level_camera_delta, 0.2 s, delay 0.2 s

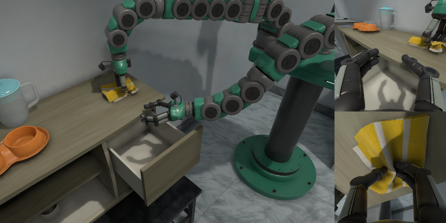R -207 590 879, -3 100 0, -33 -1 94, 12, tips 0 -14 143, 12 16 145, -12 15 145. L -90 580 702, -99 12 7, 7 1 100, 50, tips 0 34 145, 12 -33 146, -12 -33 147. Camera 1407, -1 64 77, 100 2 0

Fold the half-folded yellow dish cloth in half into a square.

R500503500500500500542t500476502i500520502m500521502 L500500500500500500501t500500499i500499500m500500500
